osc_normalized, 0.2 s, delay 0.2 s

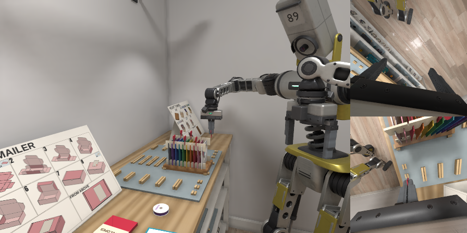R 321 -360 151, 0 0 -100, 81 -59 0, 1. L 320 240 252, 0 0 -100, 0 100 0, 110. Base. Camera 807 680 441, -26 -95 -17, -96 27 -2

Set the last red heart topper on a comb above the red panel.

[0.120, 0.118, 0.124, 0.000, 0.000, 0.000, 1.00, 0.000, 0.000, 0.000, 0.000, 0.000, 0.000, -1.00, 0.000, 0.000, 0.000]
